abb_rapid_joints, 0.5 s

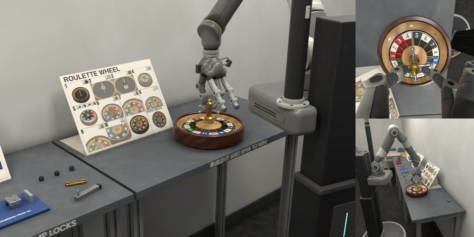R joints 9 25 32 128 -35 38 -156, 446 143 147, 0 0 -100, -99 -16 0, 33, tips 0 -29 176, 30 122 160, 0 28 178, -30 124 157. Torso joints 872. Base. Camera -1041 952 701, 85 -39 -35, -41 -91 0
MoveAbsJ [8.7,25.1,32.4,128.1,-34.9,38.0,-156.3], vmax, fine, tool0;
g_MoveTo 33.3;
Set_thumb [0.0,-29.0,176.0];
Set_index [30.3,122.0,159.5];
Set_middle [0.0,27.6,177.9];
Set_ring [-30.3,124.1,157.5];
Set_torso [872.4];
Set_base [0.0,0.0,0.0];

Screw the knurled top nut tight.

MoveAbsJ [15.5,27.3,40.2,128.1,-42.0,40.0,-172.9], vmax, fine, tool0;
g_MoveTo 32.2;
Set_thumb [0.0,-28.8,176.0];
Set_index [30.3,124.7,157.2];
Set_middle [0.0,26.8,177.9];
Set_ring [-30.3,124.6,157.5];
Set_base [0.1,0.0,0.0];
